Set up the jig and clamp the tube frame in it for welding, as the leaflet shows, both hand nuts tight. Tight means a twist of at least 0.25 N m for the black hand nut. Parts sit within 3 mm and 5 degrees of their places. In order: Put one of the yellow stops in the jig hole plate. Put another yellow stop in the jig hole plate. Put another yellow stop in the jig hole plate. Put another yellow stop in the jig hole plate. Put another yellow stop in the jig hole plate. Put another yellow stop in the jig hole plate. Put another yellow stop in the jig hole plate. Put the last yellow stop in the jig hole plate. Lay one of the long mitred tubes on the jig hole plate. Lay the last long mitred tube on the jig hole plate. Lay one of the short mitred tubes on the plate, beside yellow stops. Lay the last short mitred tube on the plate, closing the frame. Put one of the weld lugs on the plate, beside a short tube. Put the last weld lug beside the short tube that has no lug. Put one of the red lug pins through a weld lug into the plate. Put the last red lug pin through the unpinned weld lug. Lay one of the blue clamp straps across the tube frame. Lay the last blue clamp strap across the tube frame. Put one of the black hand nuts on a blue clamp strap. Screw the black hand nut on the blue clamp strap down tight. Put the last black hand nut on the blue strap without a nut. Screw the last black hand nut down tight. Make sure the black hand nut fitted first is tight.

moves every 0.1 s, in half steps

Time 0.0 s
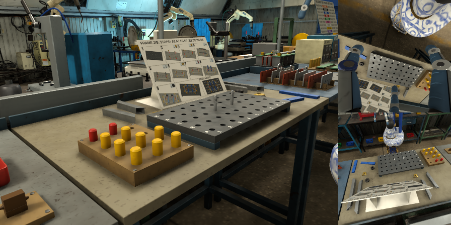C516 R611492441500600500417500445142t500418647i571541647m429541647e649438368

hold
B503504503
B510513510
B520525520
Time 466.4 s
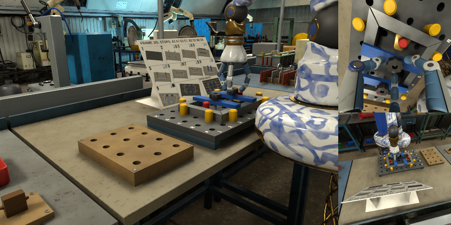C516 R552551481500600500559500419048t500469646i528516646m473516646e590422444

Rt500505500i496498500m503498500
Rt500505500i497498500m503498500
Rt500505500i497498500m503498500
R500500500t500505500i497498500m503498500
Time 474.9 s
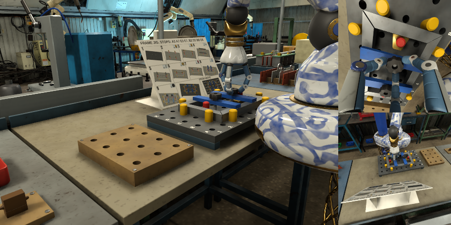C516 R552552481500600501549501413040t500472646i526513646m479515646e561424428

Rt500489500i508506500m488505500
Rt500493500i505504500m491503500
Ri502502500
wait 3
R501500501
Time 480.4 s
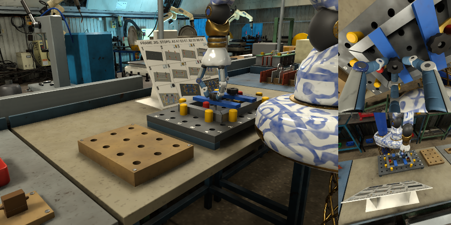C516 R535552462500600500596500471037t500474647i524514647m478513647e562421420

Rt500502499i498499499m502499499
R500502500t500511497i488493496m511493495
Rt500514495i483491493m515491492
hold
Rt500514494i483490492m517490491
R500500497t500515494i481489491m519489490
Rt500515493
Rt500516493i479490490m519488490
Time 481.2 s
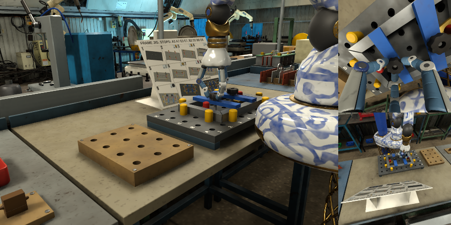C516 R535552462500600500596500471032t500477646i522512646m480512646e562422420

Rt500518492i477488488m522487488
R501500499t500520490i474487485m524485485
R501500499500504500500t500522489i472486484m526484484
R501500499500508500500
R500500497500510500500
R499500499500510500500
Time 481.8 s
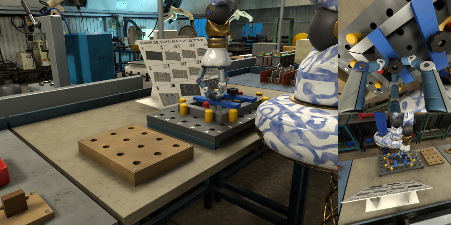C516 R535552462500600500594500467032t500477646i523511646m480513646e562422420

R500500500500510500500
R500500500500510500500
R500500500500512500500i470489484m524482484
R500500500500510500500
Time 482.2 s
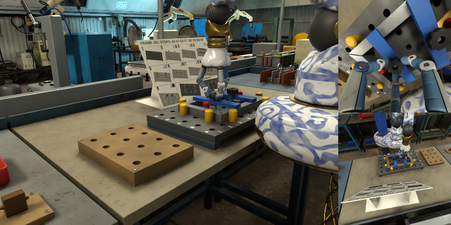C516 R535552462500600500592500461032t500478646i524510646m481514646e562422420

R500500500500508500500
R500500500500506500500t500521490i469491484m522480485
hold
R500500500500506500500
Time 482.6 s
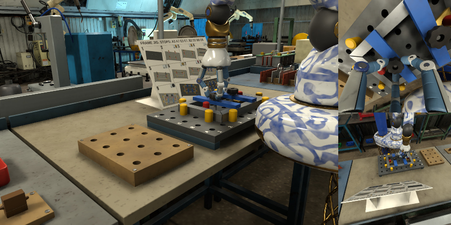C516 R535552462500600500591500458032t500478646i524510646m481514646e562422420

hold
R500500500500506500500i468492484m521479485
R500500500500506500500
R500500500500506500500
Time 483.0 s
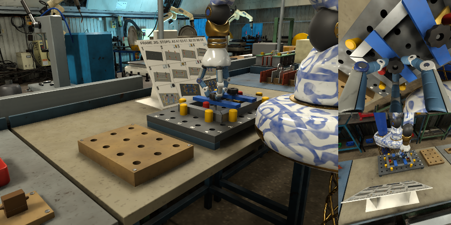C516 R535552462500600501590500456032t500478646i524511646m481514646e561422420

R500500500499506501500i467493484m521478485
R500500500499506501500
R500500500500498500500
R500500500501498499500i467494484m520477485
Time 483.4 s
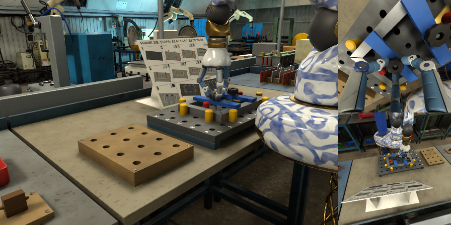C516 R535552462499600500589501455032t500478646i523511646m481514646e562422420

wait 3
Rt500513494i481493491m513486492
Rt500502499i496499499m502497499
Rt500499500i500501500m499500500
Rt500499500i500501500m499500500
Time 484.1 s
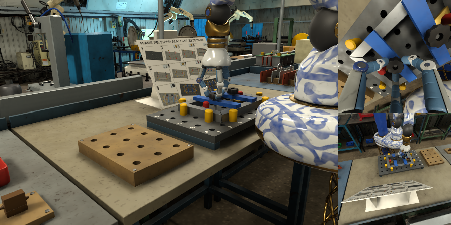C516 R535552462500600501590500455035t500476646i525511646m480515646e561422419

Rt500499500i501502500m498500500
Rt500498500i501502500m498500500
Rt500491500i506505500m492503500
Rt500486500i510507500m487505500
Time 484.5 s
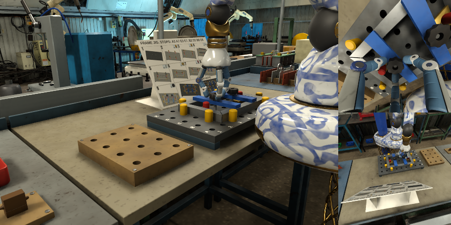C516 R535552462500600501589500455046t500470646i529515646m475517646e561422419

Rt500483500i514509500m484507500
Rt500482500i515510500m484508500
Rt500482500i516510500m484509500
Rt500482500i516510500m484509500
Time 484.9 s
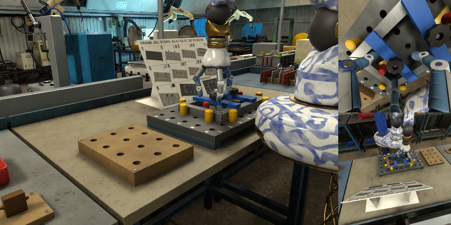C516 R535552462500600501589500455090t500447646i547527647m455526647e561422419

Rt500483500i515509500m484509500
Ri509505500
hold
hold
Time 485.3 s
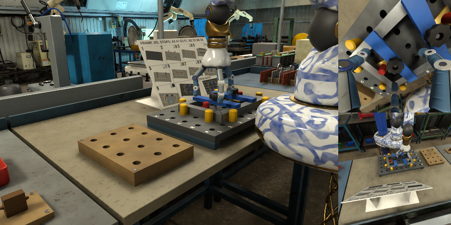C516 R535552462500600501589500455118t500433646i558533647m443533647e561422419

hold
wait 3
R499498499
hold
R500496500
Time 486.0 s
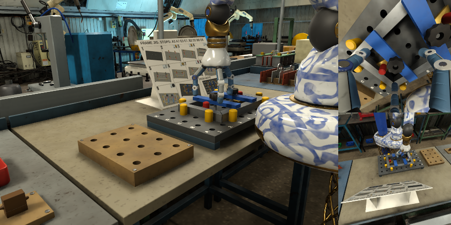C516 R534552462500600501589500455118t500433646i558533647m442534647e561422419

R501488501
R500474500
R501460499
R503446497500498500500
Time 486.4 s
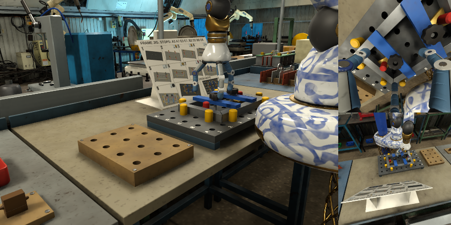C516 R535547462500600501589501455118t500433646i558533647m442534647e566420418

R503432497500494500500
R506424497499488499500
R508422497499484499500
R511428497499482499500
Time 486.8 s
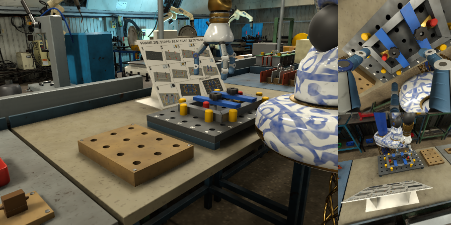C516 R536532461499600501592501462118t500433646i558533647m442534647e581416415

R515436495499482499500
R513442495499484499500
R511448497499486499500
R510454498499488499500
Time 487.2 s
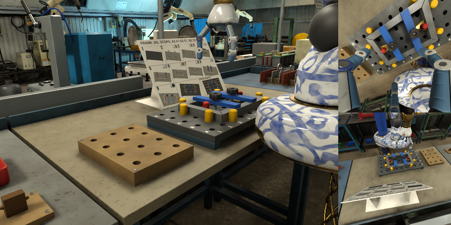C516 R539519460499600500596501472118t500433646i558533647m442534647e595415415

R508462500500490500500
R506472500500492500500
R503478500499494499500
R503486500499496499500
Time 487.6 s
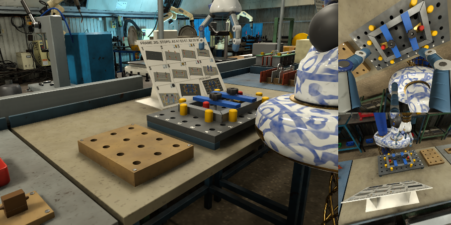C516 R540513460499600500598501478118t500433646i558533647m442534647e600415415

R501494499
R501498499
hold
hold
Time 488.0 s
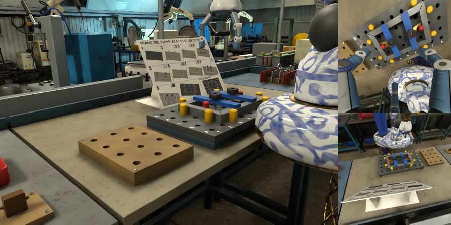C516 R540512460499600500598500479118t500433646i558533647m442534647e601415415

hold
hold
hold
hold
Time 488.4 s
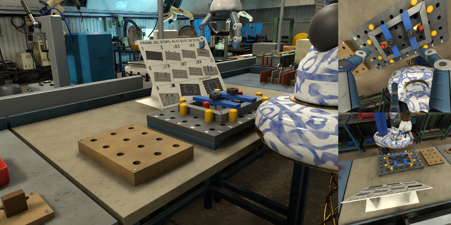C516 R540512460499600499598500479118t500433646i558533647m442534647e601415415

hold
hold
hold
hold
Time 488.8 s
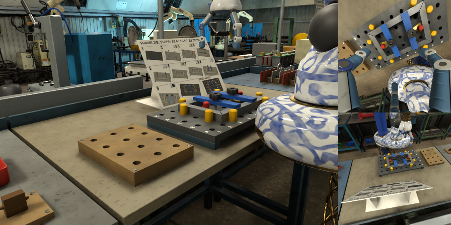C516 R540512460499600499598500479118t500433646i558533647m442534647e601415415

done
